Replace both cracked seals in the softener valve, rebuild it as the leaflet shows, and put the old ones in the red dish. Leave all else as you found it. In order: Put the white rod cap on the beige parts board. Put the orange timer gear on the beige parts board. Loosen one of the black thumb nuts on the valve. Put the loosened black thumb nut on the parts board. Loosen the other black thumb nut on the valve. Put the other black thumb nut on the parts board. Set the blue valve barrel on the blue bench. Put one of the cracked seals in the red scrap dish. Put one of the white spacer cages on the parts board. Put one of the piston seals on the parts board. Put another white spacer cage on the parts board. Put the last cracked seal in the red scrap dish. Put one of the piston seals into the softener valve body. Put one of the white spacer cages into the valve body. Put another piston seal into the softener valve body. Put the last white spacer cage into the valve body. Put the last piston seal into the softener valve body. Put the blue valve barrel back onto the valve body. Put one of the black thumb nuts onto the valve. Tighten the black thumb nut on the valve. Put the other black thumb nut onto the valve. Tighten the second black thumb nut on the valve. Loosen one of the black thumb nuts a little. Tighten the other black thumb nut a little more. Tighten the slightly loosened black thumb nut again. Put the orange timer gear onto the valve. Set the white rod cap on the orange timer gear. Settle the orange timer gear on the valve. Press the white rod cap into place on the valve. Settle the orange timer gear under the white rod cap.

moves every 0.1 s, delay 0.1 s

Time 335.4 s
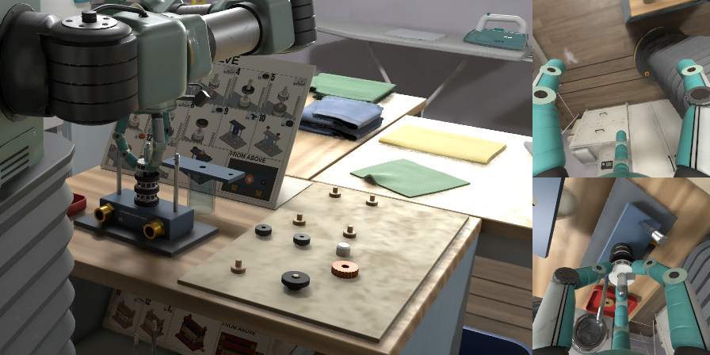C519 R457610579500600500448500414029t500479646i520512647m480512647e510539533 L348564556500600500599500485142t500582647i571459647m429459647e285525534

R500501498
R500501499
R501502499
hold
R501501498
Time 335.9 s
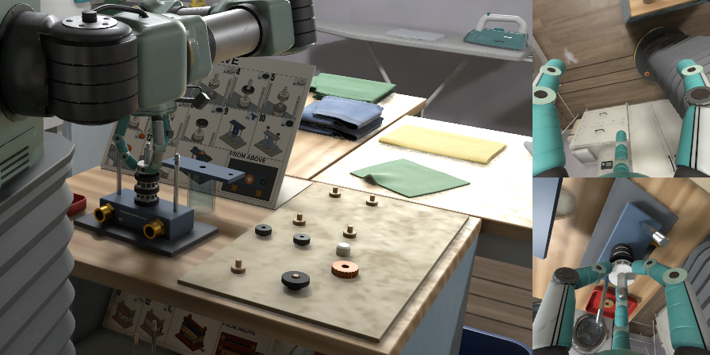C519 R457611579500600500448500414029t500479646i520512647m480512647e510540533 L348564556500600500599500485142t500582647i571459647m429459647e285525534

R500501499
R500501498
R500501499
R501501499
R501501499
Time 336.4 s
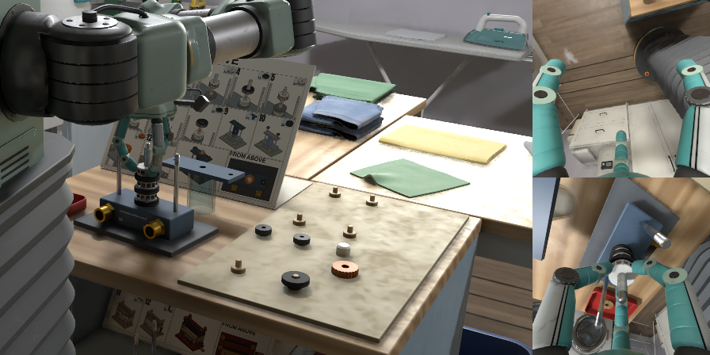C519 R457612579500600500448500414029t500479646i520512647m480512647e510541534 L348564556500600500599500485142t500582647i571459647m429459647e285525534

R501502499
hold
R501502499
Rt500508496i488492494m512492494
hold
Rt500508497
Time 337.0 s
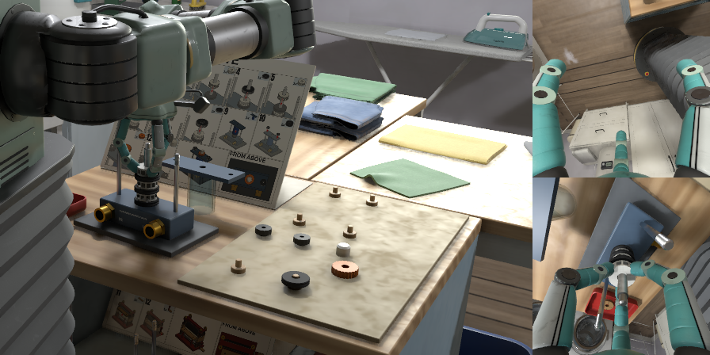C519 R457613579500600500448500414023t500482645i517511646m482510645e510541534 L348564556500600500599500485142t500582647i571459647m429459647e285525534

hold
R501501498499500500500
R501500498
Rm513494494
R500500498500500501500
R500499499500500500500m514494494
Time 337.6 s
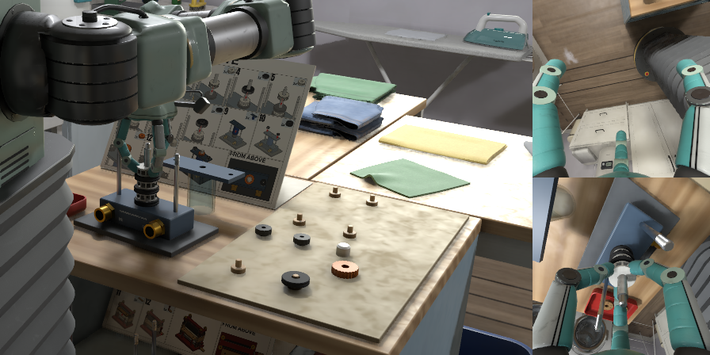C519 R457613579500600499448499414023t500482645i518509645m482509645e509541534 L348564556500600500599500485142t500582647i571459647m429459647e285525534

hold
hold
hold
hold
Rt500504498i492497497m507497497
R501499498t500501500i499500500m501500500
